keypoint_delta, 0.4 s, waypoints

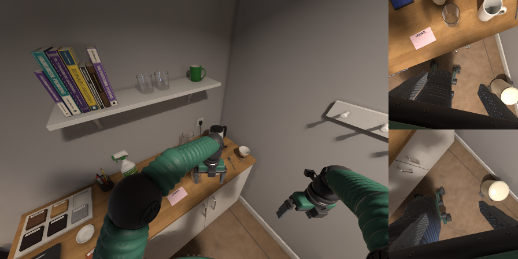R 403 594 202, -1 100 0, 100 1 0, 110. L 70 597 352, -1 100 0, 100 1 0, 110. Base. Head 0 38. Camera 931, 0 61 79, 100 0 0

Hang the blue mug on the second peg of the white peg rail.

R497499499501500499501499500 L497499499500500500500501500 B530434452 E500500
